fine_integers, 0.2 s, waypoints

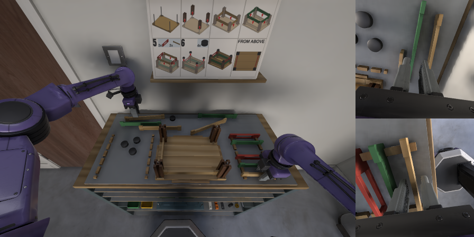R 331 -359 32, 0 0 -100, -100 2 0, 26. L 629 215 111, 0 0 -100, 100 -2 0, 20. Base. Camera 130 -1 592, 69 -1 -72, -1 -100 0
33090,-35947,3158,21959,-22464,-47,2575,62867,21516,11137,22401,21975,-45,2029,0,0,0

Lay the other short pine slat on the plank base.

33092,-35948,3170,22054,-22369,-52,94,62870,21512,11139,22385,21991,-27,2029,2,-1,-1
